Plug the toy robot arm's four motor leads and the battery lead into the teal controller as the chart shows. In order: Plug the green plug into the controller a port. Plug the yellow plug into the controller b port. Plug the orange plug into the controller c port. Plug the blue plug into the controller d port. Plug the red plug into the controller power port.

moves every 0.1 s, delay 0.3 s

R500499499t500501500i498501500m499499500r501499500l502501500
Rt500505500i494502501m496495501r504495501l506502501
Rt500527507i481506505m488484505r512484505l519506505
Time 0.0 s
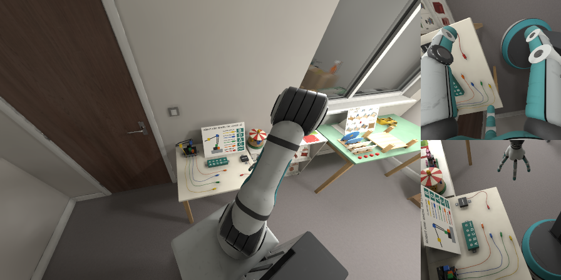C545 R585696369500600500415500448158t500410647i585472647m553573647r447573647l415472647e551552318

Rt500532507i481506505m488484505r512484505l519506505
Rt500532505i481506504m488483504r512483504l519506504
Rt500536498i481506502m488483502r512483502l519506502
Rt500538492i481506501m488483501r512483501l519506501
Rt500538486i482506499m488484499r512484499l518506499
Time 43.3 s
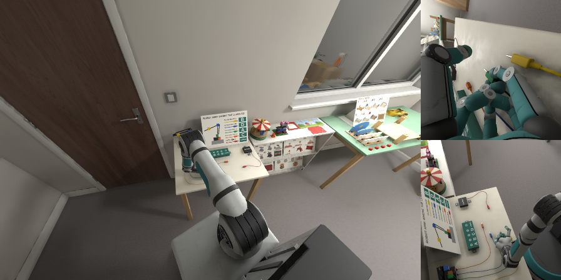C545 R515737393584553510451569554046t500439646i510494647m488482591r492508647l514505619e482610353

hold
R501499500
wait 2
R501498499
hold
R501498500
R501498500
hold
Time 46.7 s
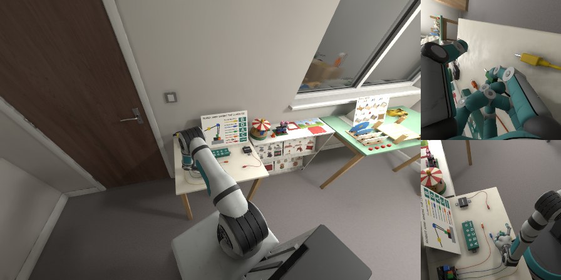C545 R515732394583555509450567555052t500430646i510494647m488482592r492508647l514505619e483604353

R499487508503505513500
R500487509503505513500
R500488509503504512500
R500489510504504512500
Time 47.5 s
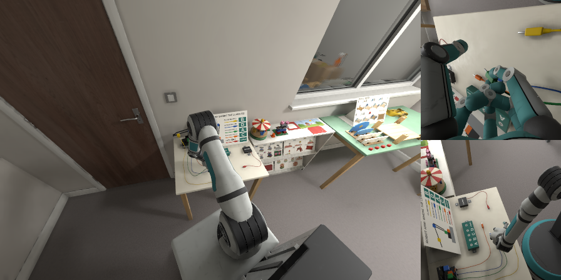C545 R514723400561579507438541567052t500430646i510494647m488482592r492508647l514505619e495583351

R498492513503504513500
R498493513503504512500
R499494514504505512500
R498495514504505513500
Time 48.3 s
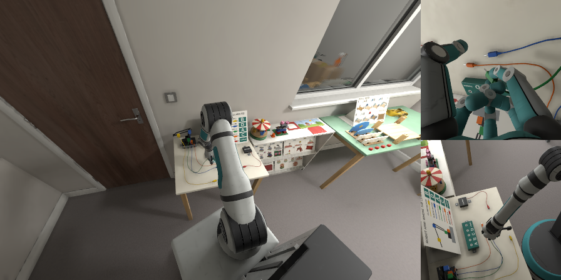C545 R511717412528596509439510579052t500430646i510494647m488482592r492508647l514505619e508574350

R497498515503504513500
R497500514503504513500
R497500514504505513500
R497501514504505513500
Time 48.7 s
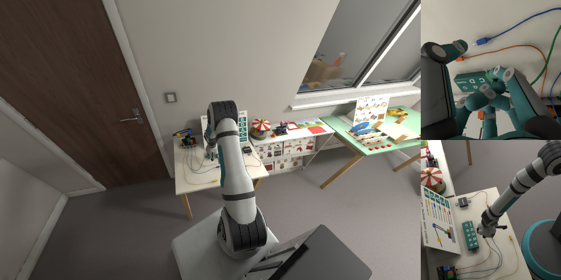C545 R509716419509599513445495583052t500430646i510494647m488482592r492508647l514505619e513573351

R497501515504504513500
R496502515504504513500
R496502513503505512500
R496502512503505513500
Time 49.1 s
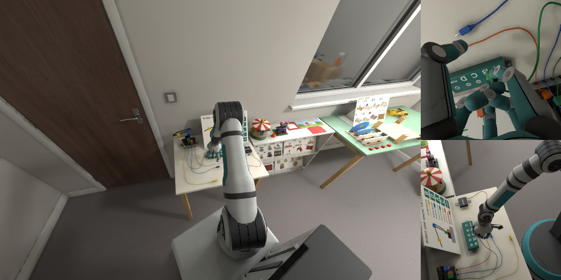C545 R507716426492598518453480586052t500430646i510494647m488482592r492508647l514505619e518575352

R496502512504504513500
R496503511504504512500
R497503509504504512500
R498504507503504511500
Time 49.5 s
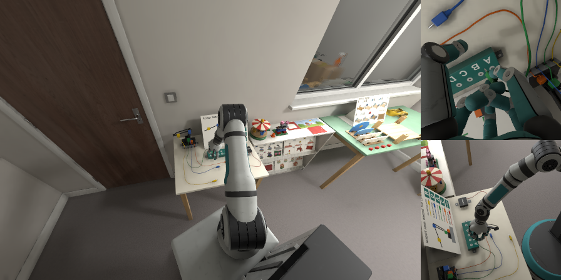C545 R504717433475594524464468588052t500430646i510494647m488482592r492508647l514505619e522579355

R497503507503503509500
R497502506503503507500
R498502505502502505500
R498503503501501503500
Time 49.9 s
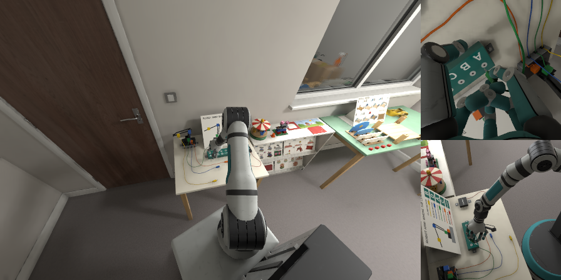C545 R502719438461587530476459588052t500430646i510494647m488482592r492508647l514505619e526583357

R498502501
R499500500
R499500500
hold
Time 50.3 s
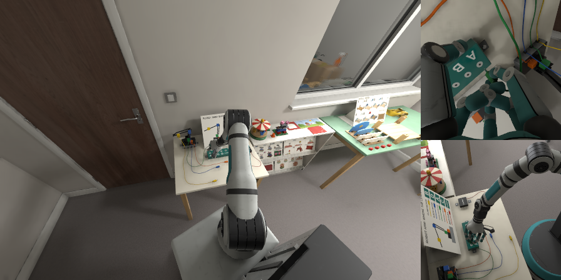C545 R501721440455583534482455587052t500430646i510494647m488482592r492508647l514505619e528587359

hold
hold
hold
hold
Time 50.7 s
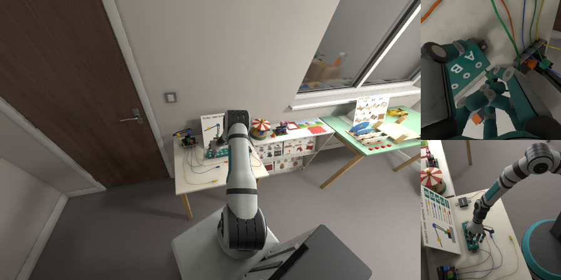C545 R501721441455583534482454587052t500430646i510494647m488482592r492508647l514505619e527587359

R499499498
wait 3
R501500499
R502501499
R502502499
R502502499
R502503499
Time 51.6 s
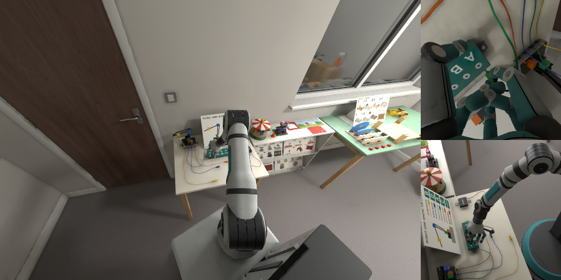C545 R500722440455583534482454587052t500430646i510494647m488482592r492508647l514505619e527587359

R502503499
R502502498
R502501498
hold
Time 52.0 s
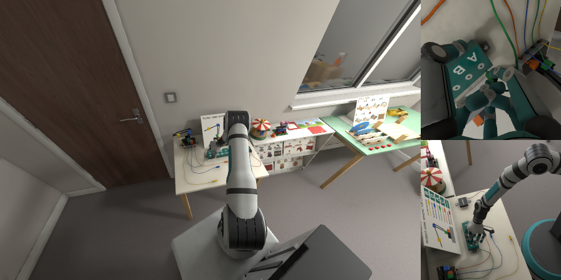C545 R501723440455583534482454587052t500430646i510494647m488482592r492508647l514505619e528589359

hold
hold
R500499499
R500500499
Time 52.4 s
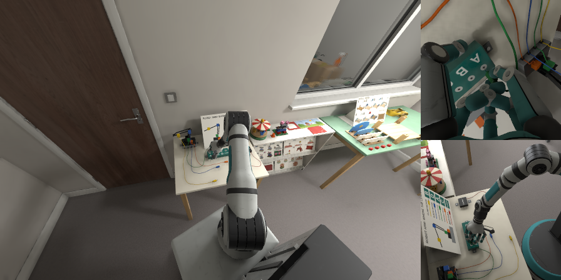C545 R502724440455583534482454587052t500430646i510494647m488482592r492508647l514505619e528589360

hold
R500500499
R499500498
R499500498
R500500498
R500500499
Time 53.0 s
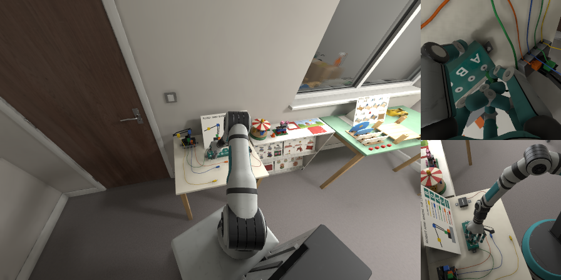C545 R502725440455583534482454587052t500430646i510494647m488482592r492508647l514505619e528590360

R500500499
R500500499
hold
R500500499
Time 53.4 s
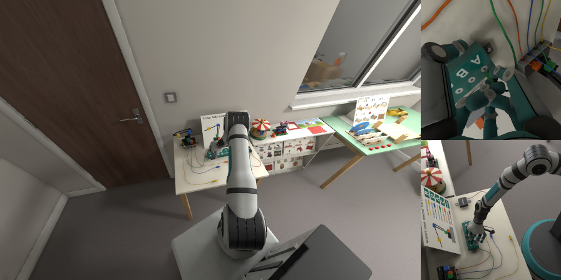C545 R502725440455583534482454587052t500430646i510494647m488482592r492508647l514505619e528590360

hold
R501500499
R501500498
R500501498
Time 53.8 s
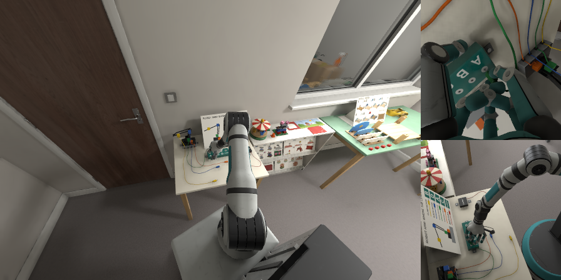C545 R502725440455583534482454587052t500430646i510494647m488482592r492508647l514505619e528590360

R500501499
hold
R500501499
hold
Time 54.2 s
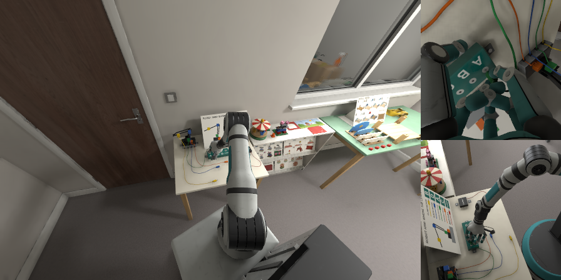C545 R502726440455583534482454587052t500430646i510494647m488482592r492508647l514505619e528590360

R500499499
hold
hold
hold
hold
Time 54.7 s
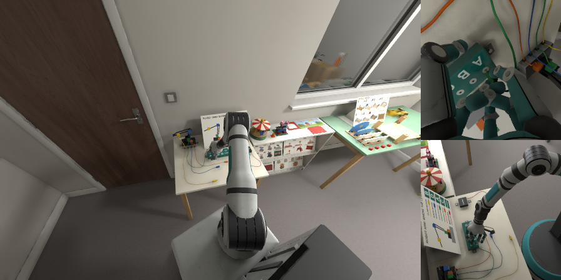C545 R502726440455583534482454587052t500430646i510494647m488482592r492508647l514505619e528591360

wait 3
R500500499
hold
R500500499
R500501499
hold
R500502499
hold
hold
R499501499
hold
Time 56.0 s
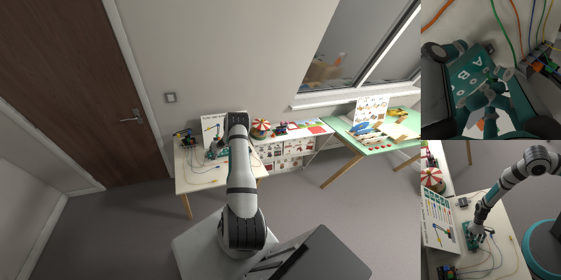C545 R502727440455583534482454587052t500430646i510495647m488482592r492508647l514505619e528591360

R500501499
R500501499
R500502499
hold
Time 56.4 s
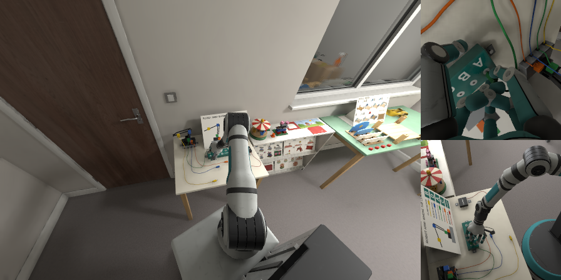C545 R502727440455583534482454587052t500430646i510495647m488482592r492508647l514505619e528591361

R500502499
hold
R500503499
hold
R499503499
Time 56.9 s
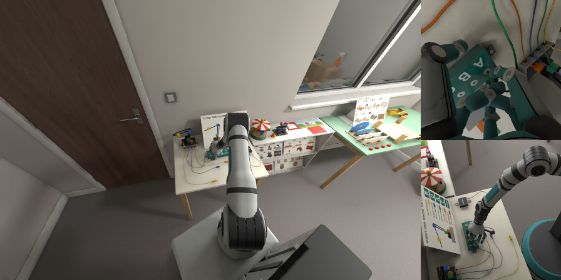C545 R502727440455583534482454587052t500430646i511495647m488482592r492508647l514505619e528592361

R499503499
R499504499
hold
hold
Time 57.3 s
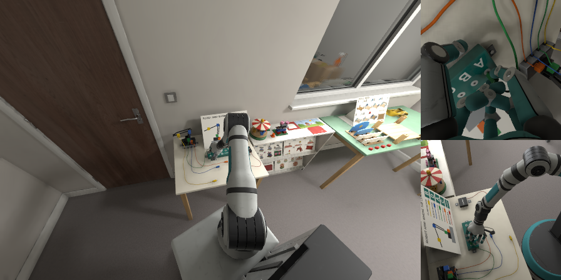C545 R502728440455582534482454587052t500430646i511495647m488482592r493509647l514505619e528592361

hold
Rt500508500
hold
hold
hold
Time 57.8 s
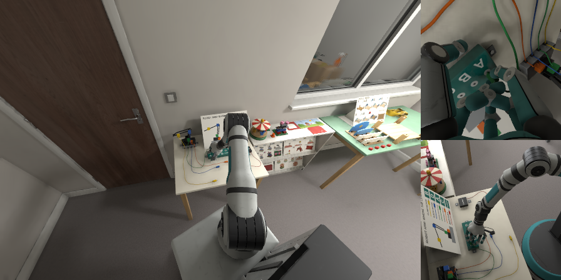C545 R502728440455582534482454587052t500431646i511496647m488482592r493509647l514505619e528592361

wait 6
R500504499
hold
R500504498
R500504498
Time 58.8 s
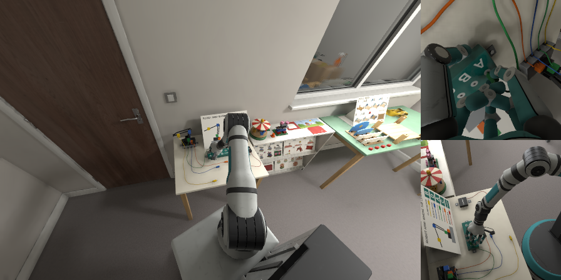C545 R502728440455582534482454587047t500438646i511496647m488482592r493509647l514505619e528592361

hold
R500504499
hold
hold
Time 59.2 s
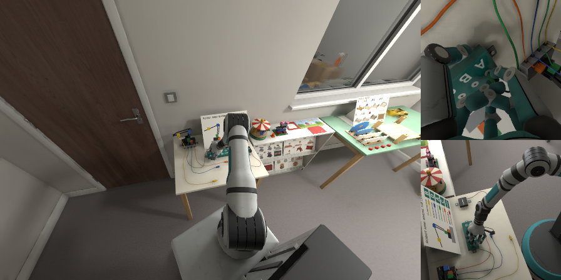C545 R502729440455582534482454587047t500438646i511496647m488482592r493509647l514505619e528593361

R500503498
R500504498
hold
R500504499
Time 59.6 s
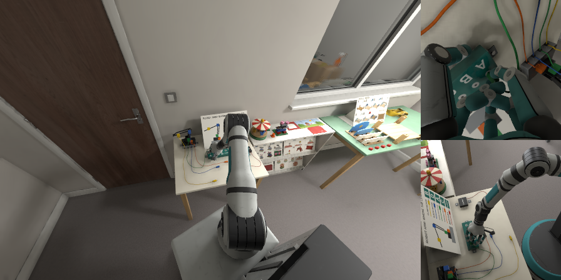C545 R502729440455582534482454587047t500438646i511496647m488482592r493509647l514505619e528593361

hold
hold
hold
hold
hold
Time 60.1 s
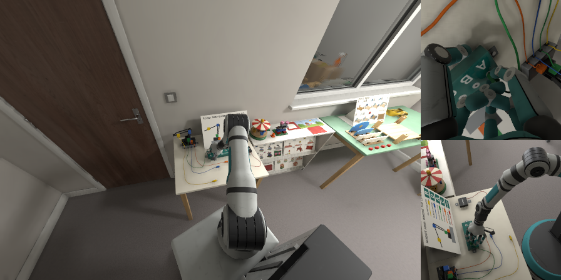C545 R502729440455582534482454587047t500438646i511496647m488482592r493509647l514505619e528593362

hold
R500504499
hold
R500505499
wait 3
R500504498
hold
R500504499
R500504499
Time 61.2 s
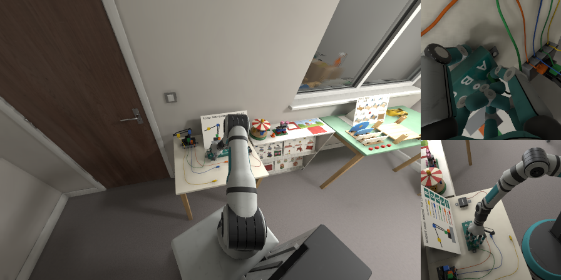C545 R502730440455582534482454587047t500438646i512496647m488482592r494509647l514505619e528594362

R500504499
R500505499
hold
hold
Rt500502500
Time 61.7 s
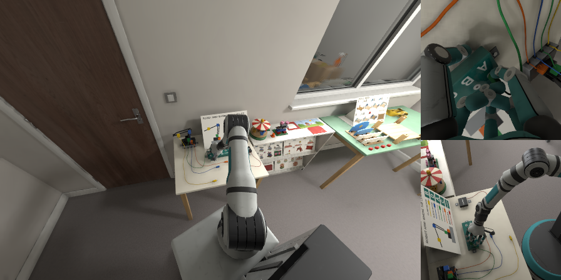C545 R502730440455582534482454587047t500438646i512496647m488482592r494509647l514505619e528594362

Rt500503500
hold
Rt500499500
hold
R499503499
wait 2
R500502498
hold
R500501499
hold
R500500498
